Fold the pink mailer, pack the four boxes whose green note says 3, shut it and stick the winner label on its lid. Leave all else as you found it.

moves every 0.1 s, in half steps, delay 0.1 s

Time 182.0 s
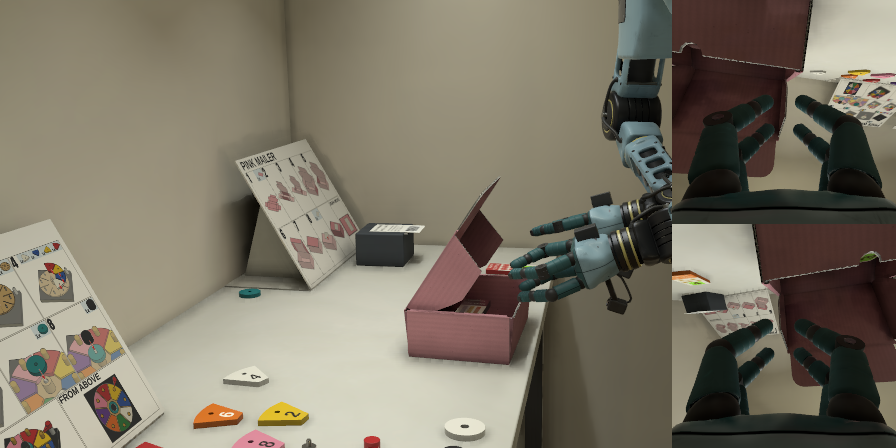C512 R582580591411529535460487409023t519481631i519519631m481519631r481480631e635536642 L563585545411536529474512404022t518519631i519481631m481481631r481519631e612519469

R493450488465514513500e535500494 L467500472491516460500
R483462487461516514500t500497500i500503500m500503500r500497500 L462500472491518460500i500498500r500502500
R479470488459516513500m500503500 L462500472491518460500
R479470488459516513500t500498500 L464500473491518460500
R479472488459516511500 L464500473490516457500
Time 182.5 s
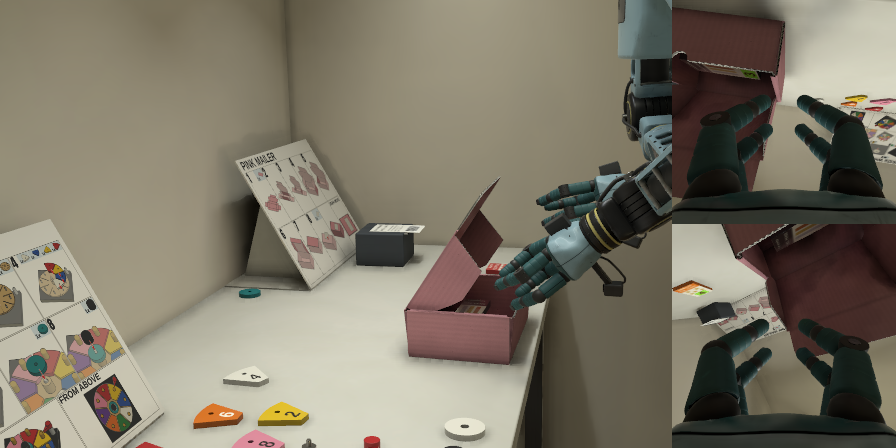C512 R583568588413532537452462421031t519476631i519523631m481523631r481477631e643536641 L557586538430562535466514407026t518521631i519479631m481479631r481521631e601508457

R479472488459516511500t500497500i500503500m500503500r500497500 L464500473490516457500t500503500i500497500m500497500r500503500
R479472488459516511500m500503500 L460500474490516457500
R479472488459516513500 L454500478489516459500t500503500i500497500m500497500r500503500
R479470488459516513500 L443502490487512459500t500503500i500497500m500497500r500503500
R479470488457514510500t500497500i500503500m500503500r500497500 L430502505483508458500t500503500i500497500m500497500r500503500
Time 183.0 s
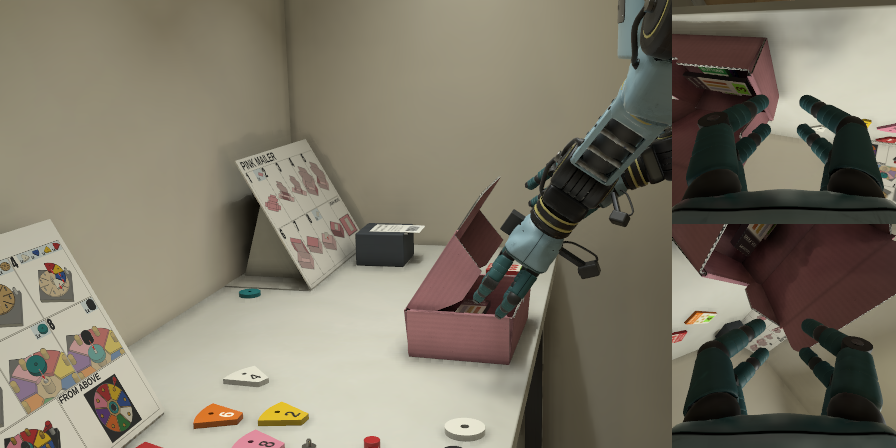C512 R578562585415536537448436443037t519473631i519526631m481526631r481474631e643536638 L549587532457582537460519411032t518524631i519476631m481476631r481524631e582496452

R481470488457514510500e493504490 L414502523481502457500t500504500i500496500m500496500r500504500
R481472488459514511500e493504490 L404502537481502457500
R481470488459516511500e494502486 L399502547481500457500t500504500i500495500m500495500r500505500
R481470488459516511500t500497500i500504500m500504500r500496500e496502484 L398500549481500457500i500497500
R481470488459516511500t500496500i500504500m500504500r500496500 L400500556481500457500t500506500i500493500m500493500r500507500
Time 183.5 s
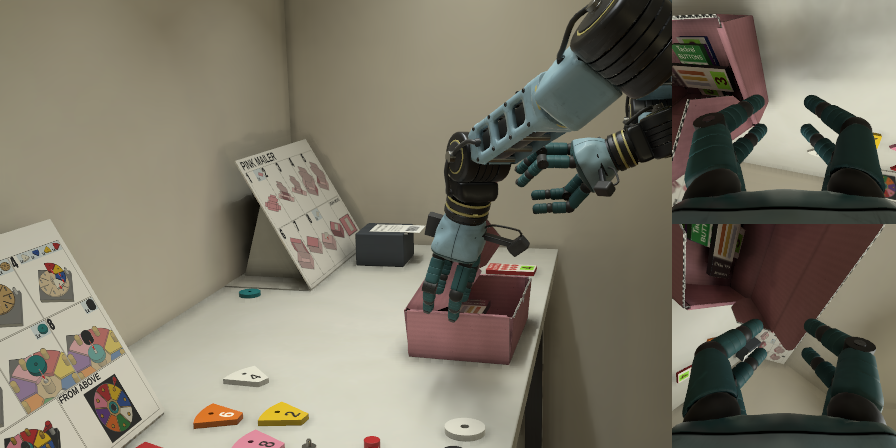C512 R573556582416541535449418472042t519471631i519529631m481529631r481471631e642537635 L530588536486596526463519409041t518529631i519471631m481472631r481528631e568502460

R480470490459516513500t500497500 L408502567481500459500t500503500i500497500m500497500r500503500
R480470490459516511500 L431504588483500466500t500507500i500492500m500493500r500507500
R482472491461514512500 L458508609486500475500t500503500i500496500m500497500r500503500
R488478492471510508500 L487510621490500483500t500508500i500492500m500492500r500508500
R493484494479508506500 L507512627493500490500t500503500i500497500m500496500r500504500
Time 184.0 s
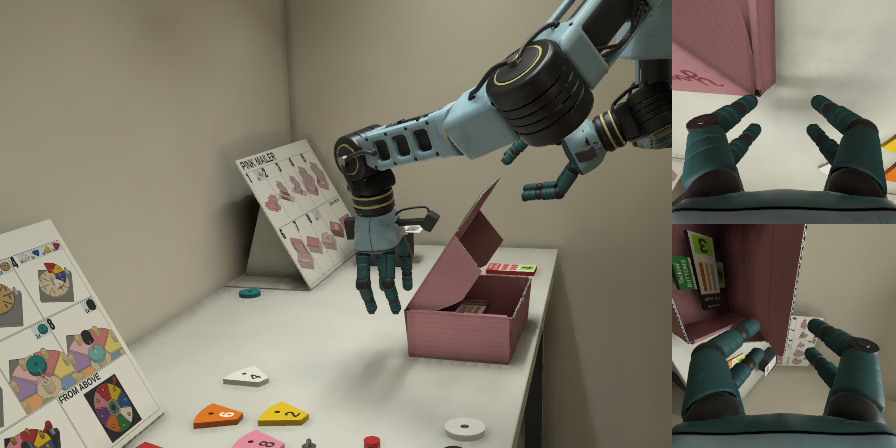C512 R568550579417545532454411505049t519467631i519532631m481532631r481468631e642537631 L512589551515598514469518407056t518536631i519464631m481464631r481536631e552515488

R499490498 L519512626493500494500t500508500i500492500m500491500r500509500
R500496500495502503500 L524516624495500496500
R502498501 L529534606497498497500r500505500
L532556582499500498500
L532562549
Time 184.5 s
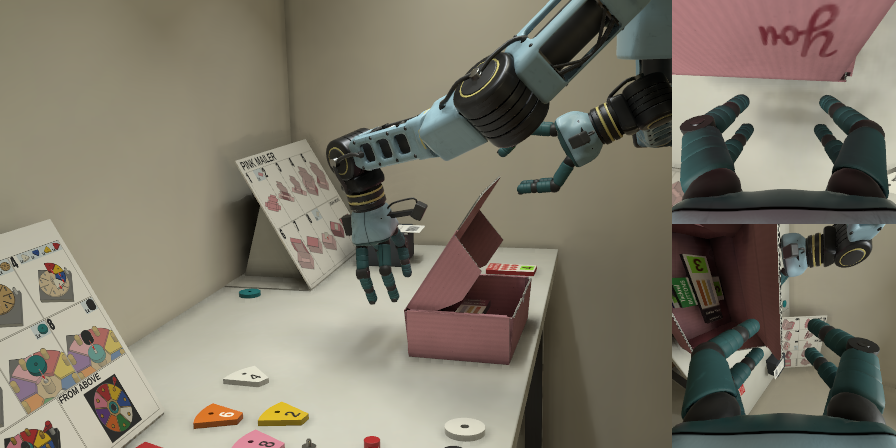C512 R567548578416545531457411516049t519467631i519532631m481532631r481468631e642538630 L515593578522597509470516406073t518545631i519456631m481455631r481545631e548518516

L524552519
L514532502
L507516498
hold
hold
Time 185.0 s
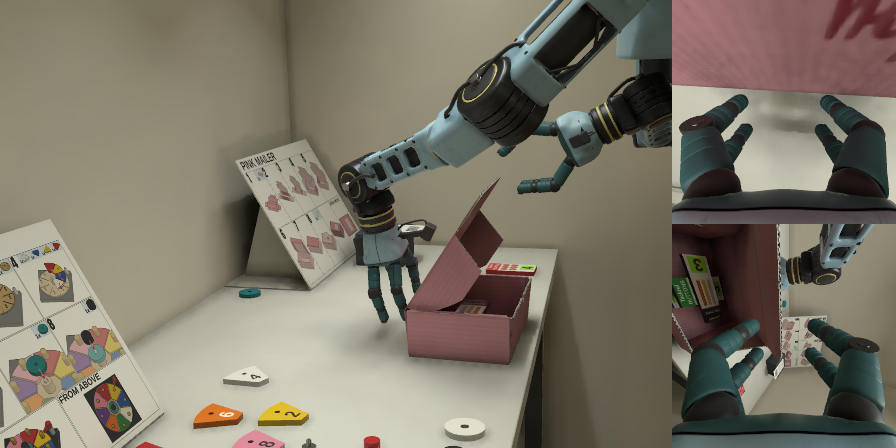C512 R567548578416545530457411516049t519467631i519532631m481532631r481468631e642538630 L519603584523597509470516406074t518545631i519455631m481455631r481545631e551519525

hold
R488510507t500504500i500497500m500496500r500504500 L505498497500498500500
R471522512499500498500t500503499i500496499m500495499r500505499 L509498496
R460534515497500495500t500506499i500490498m500490498r500510498 L512498493
R460540515t500509500i500491500m500491500r500510500 L514498494
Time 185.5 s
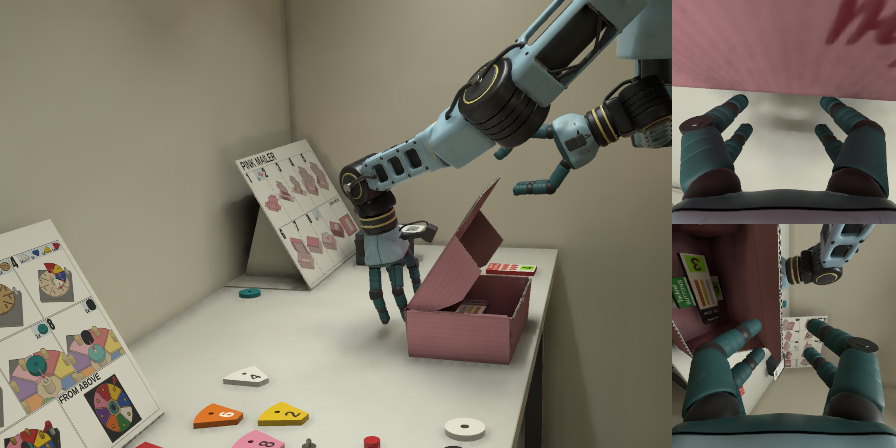C512 R565550579416546531457411516045t519470631i519531631m481530631r481470631e642538631 L519603584523597509471516406074t518545631i519455631m481455631r481545631e551520524

R472534511497498495500t500511501i500489501m500489501r500511501
R484522506t500511501i500491501m500491501r500509501 L507500498
Rt500502499i500496499m500496499r500504499
R500502500500500500500t500504500i500496500m500497500r500503500
Rt500503499i500497499m500496499r500504499
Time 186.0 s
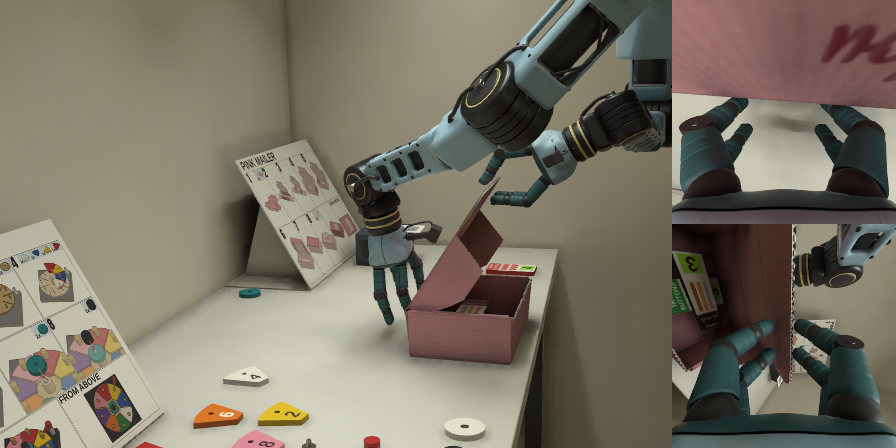C512 R558556582418549529454413517019t519482631i519518631m481517631r481483631e639538632 L521603583523597510471516406074t518546631i519455631m481455631r481545631e552521522

Rt500507498i500492498m500491497r500509497 L502498499t500500499
Rt500504500i500497500m500496500r500504500
Rt500503501i500498501m500498501r500503501
Ri500499502m500504502r500501502
Rt500504501i500497501r500503501
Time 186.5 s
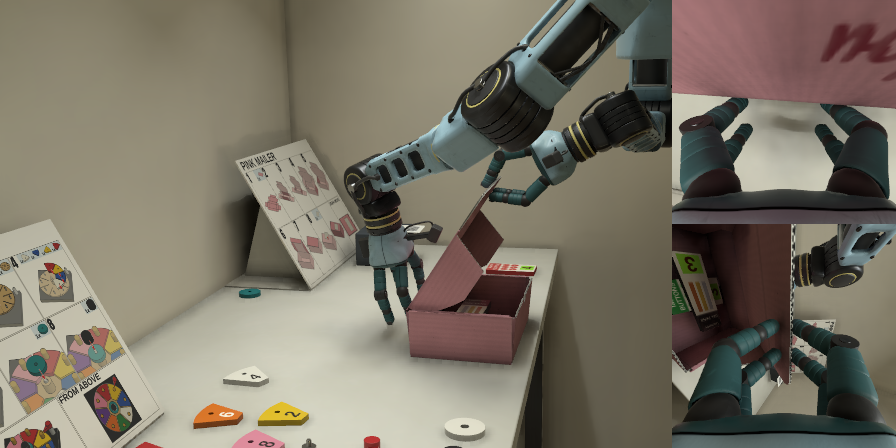C512 R558556581418548530454413517009t519488631i519513630m481512630r481489630e639538632 L521603583523597510471516406074t518545631i519455631m481455631r481545631e552521522

Rt500505500i500496500m500503500r500504500 Lt500500501
Rt500505500i500495500r500505500
Rt500501499i500498499m500498499r500502499
Rt500504498i500493497m500492498r500506497
Rt500507497i500488494m500488496r500510495
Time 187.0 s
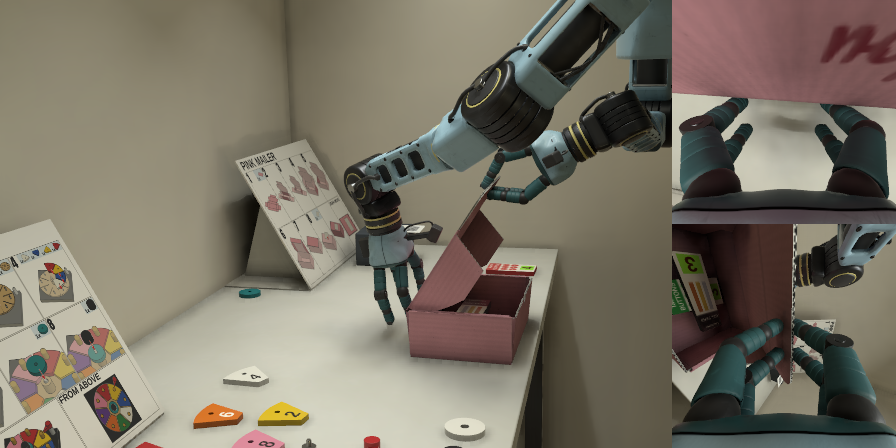C512 R558556581418548530454413517003t519492631i519511632m481514631r481492631e639538632 L521603583523597510471516406075t518546631i519455631m481455631r481545631e552521522

Rt500508496i500486493m500488495r500512494
Rm500490496
R502500499501500502500
R505502497504500509500t500506497r500510495e494500507
R509506496507500519500
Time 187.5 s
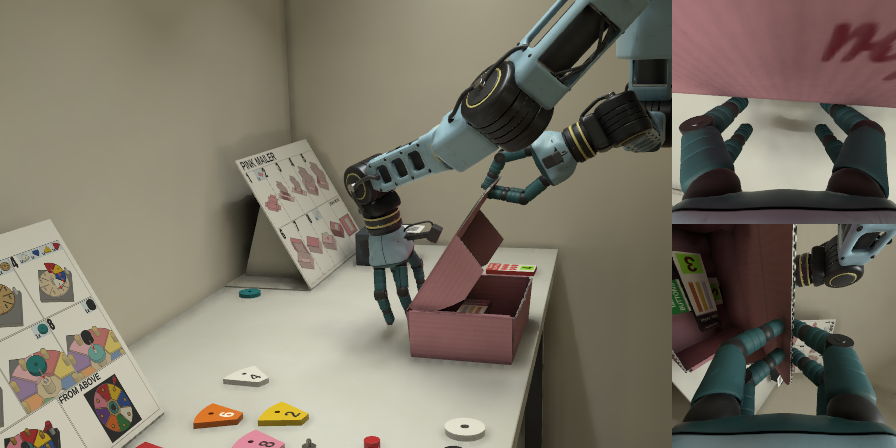C512 R558556581417548530455412516000t519494630i519509631m481511630r481494630e639538632 L521603583523597510471516406075t518546631i519455631m481455631r481545631e552521522

R514510496511500528500
R516512494511500532500
R516512494513498535500
R514512496512498537500
R510512495514498537500
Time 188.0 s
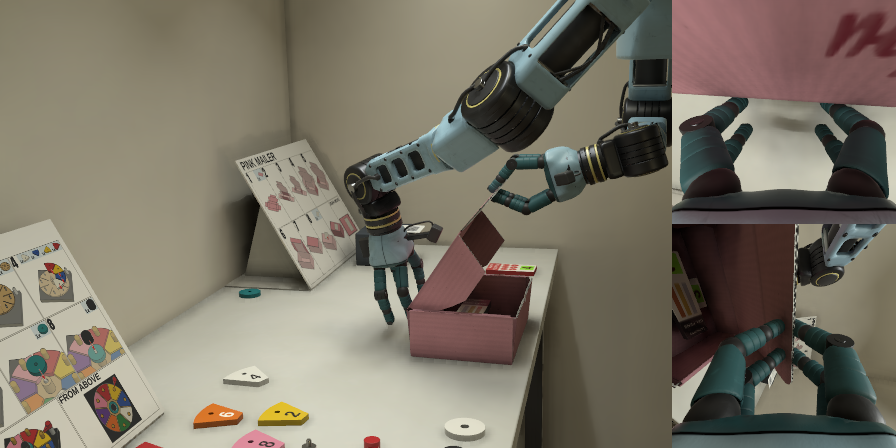C512 R561558581409527533475404509000t519494630i519510631m481511630r481494630e639538633 L521603583523597510471516406075t518546631i519455631m481455631r481545631e552521522

R509512496514500537500
R509514496512500537500
R511518497513500535500t500505498m500488495r500509496
R511522497512500531500
R514526496511500526500
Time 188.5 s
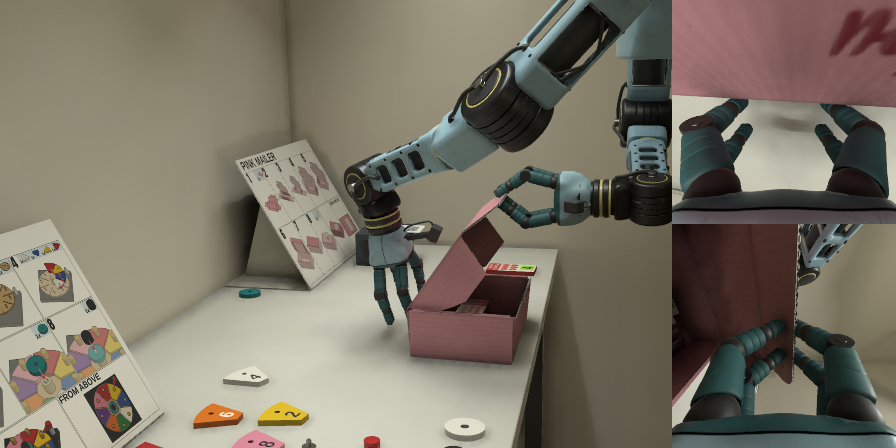C512 R563561580406499534502400500001t519494630i519511631m481512631r481494630e637538630 L521603583523597510471516406075t518546631i519455631m481455631r481545631e552521522

R514530496507500519500 Li500499500
R514534496504500514500
R511538499
R506542500503500505500
R501542502503500503500t500503500m500487494r500506498
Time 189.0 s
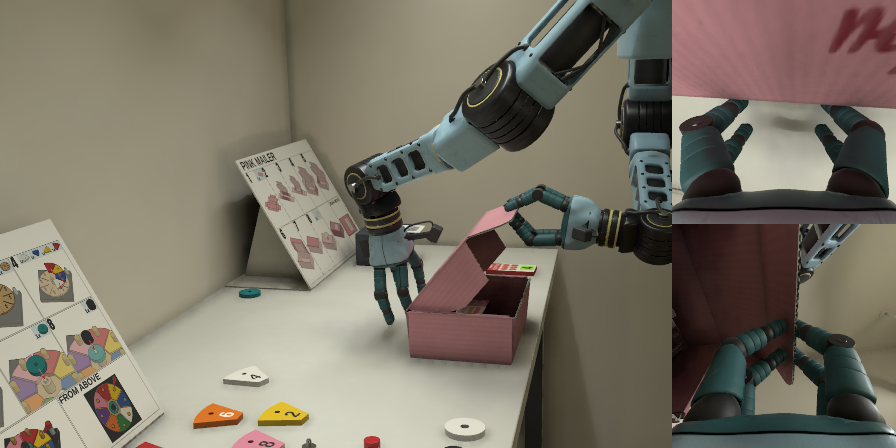C512 R566567579407485533514401496000t519496629i519511631m481512631r481496629e635538624 L521603583523597510471516406075t518546631i519455631m481455631r481545631e552521522

R494542505501500502500 Lt501500499
R490540505501500502500
R486538506501502502500
R481534507
R476530510500502500500t500504498m500490496r500508496 Li500498499
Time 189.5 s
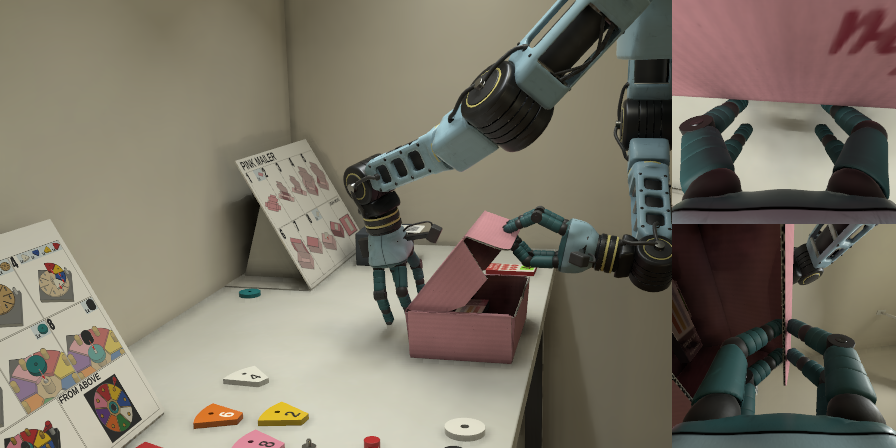C512 R564576579407481533518402494000t519495630i519509630m481509629r481495630e633538617 L521603583523597510471516406075t519546631i519455631m481455631r481545631e552521522

R476522510
R481516509
R488510507501500498500m500492497r500511495
R494506505 Lt500500501
Li500499500
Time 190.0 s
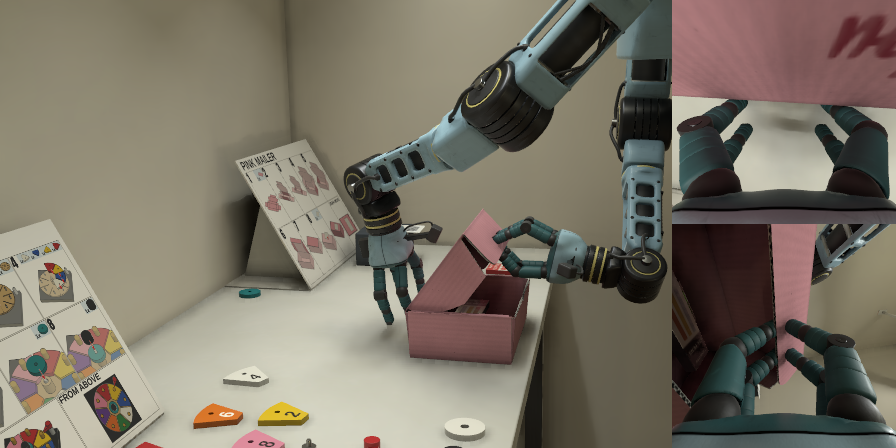C512 R561579580408480533519402494000t519493631i519509630m481508629r481492631e630537613 L521603583523597510471516406075t519545631i519454631m481455631r481545631e552521522

hold
Rt500507497m500493497r500513494
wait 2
R506492500496502491500 Li500499501
R516480496495502482500t500505498i500491497m500495498r500510496 Lt500501500
R523464492491502472500t500502499i500497499m500498499r500503498
R526448491489502466500t500499500i500501500m500501500r500499500e537506571
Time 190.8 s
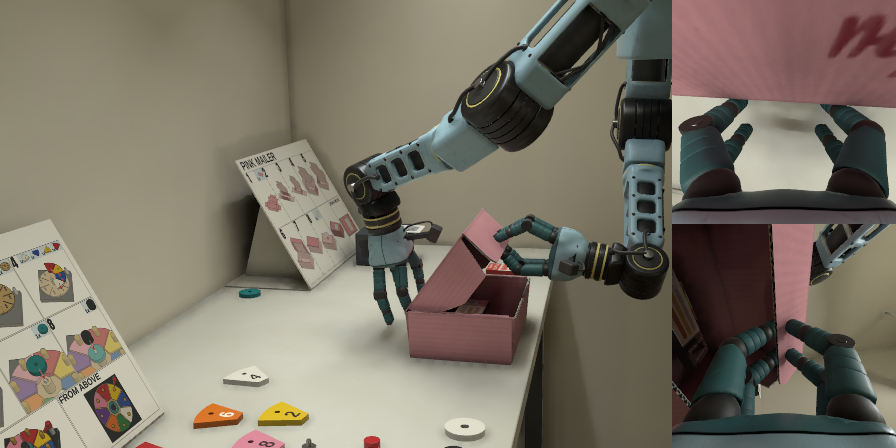C512 R562578580407484533516401495000t519493631i519509630m481509629r481493631e631537616 L521603583523597509471516406075t519546631i519454631m481455631r481545631e552521522

R525440493488500463500t500496500i500503500m500503500r500496500
R524440495488500463500t500499500i500501500m500501500r500499500
R534448491487500465500t500498500i500502500m500502500r500497500 Lt500500499i500499499
R546456486488500469500t500492500i500507500m500507501r500492500 Lt500498500i500503500m500504500r500496500
R538452484491500474500t500484500i500515501m500516501r500484500 Lt500494500i500509500m500510500r500490500
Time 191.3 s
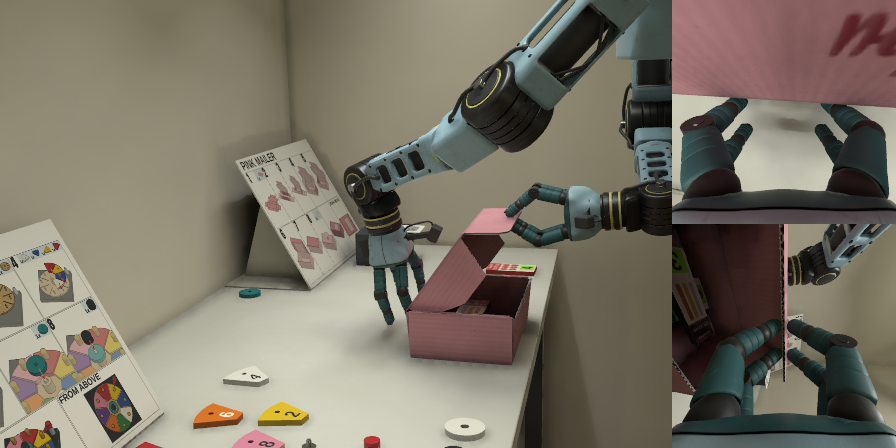C512 R567567578407512534489401504005t519491631i519511630m481511629r481490631e640538629 L521603583523597509471516406076t519546631i519454632m481455631r481545631e552521522

R521442485494500479500t500494500i500505501m500506501r500494500 Li500508500m500508500r500492500
R498434491494500484500t500489500i500511501m500511501r500488500 Lt500498500i500504500m500503500r500497500
R482430497494500486500 Lt500501500i500499500m500498500r500502500
R468434503494500484500 Lt500502500m500496500r500504500
R460444509493500481500e481502492 Lt500502500i500497500m500496500r500504500
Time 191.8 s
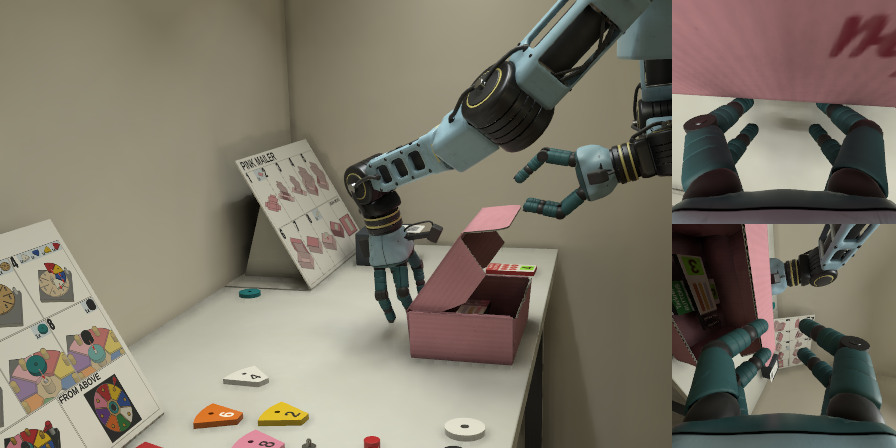C512 R570555576410530532472405510035t519474631i519525631m481525631r481475632e645537630 L521603583523597510471516406065t519541631i519460631m481461631r481538631e552521522

R450466515492500477500e475502493 Lt500502500m500497500r500503500
R447486518491500474500 Lt500503500i500495500m500495500r500505500
R456498516492500477500 Lm500496500
R474502509494500486500
R490502505
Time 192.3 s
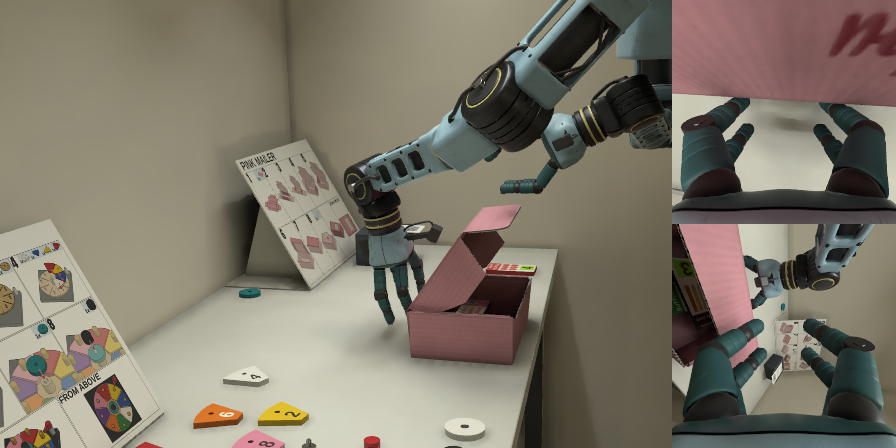C512 R560549579417547530456412516040t519472631i519528631m481528631r481472631e641538628 L521603583523597510471516406073t519545631i519456632m481456631r481544631e552521522

R499500502499500498500
R502498501
hold
hold
R502506499 L503498497500498500500
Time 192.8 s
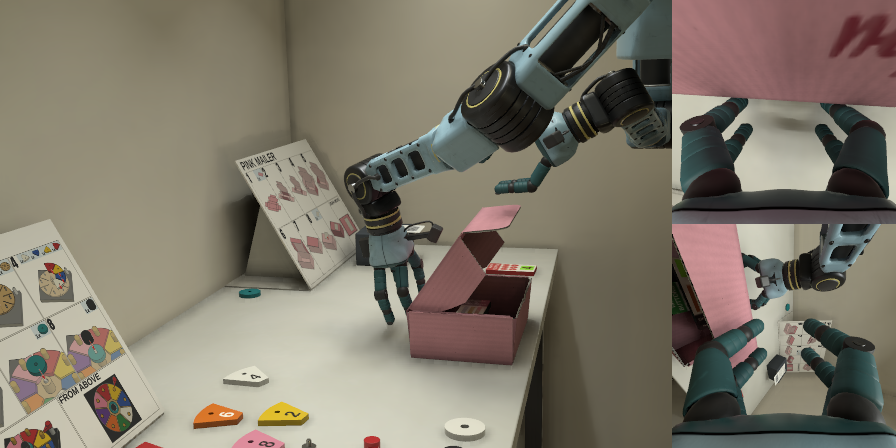C512 R558549579419550529453414517040t519472631i519528631m481528631r481472631e640538627 L521603583523597510471516406075t519545631i519455632m481455631r481545631e552521522

R502512499499500498500 L504498495
R504522499497498495500 L504498493500498500500
R506528500498498491500 L502498494500498500500
R506534500496498491500
R504536499496498491500
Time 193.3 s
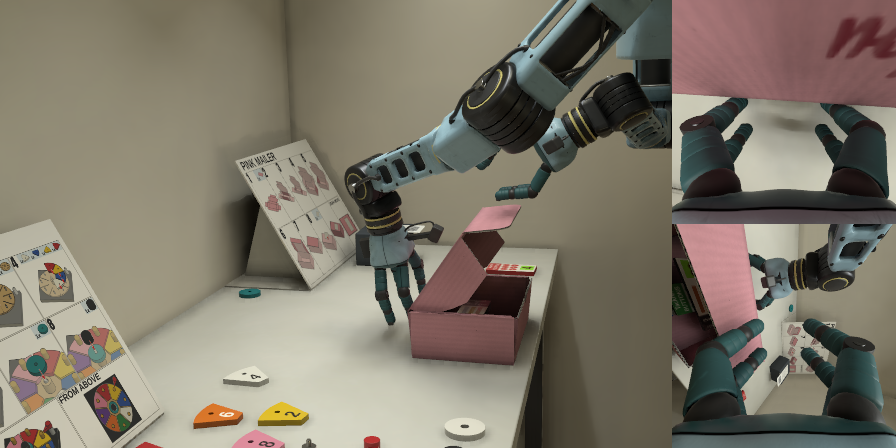C512 R558552579420553528450415517040t519472631i519528631m481528631r481472631e641538628 L521603582523597510472516405075t519545631i519454632m481455631r481545631e552521521

R504536499495498488500
R507534498496498486500
R509534498494500484500
R509534496495500482500
R507532498494500484500
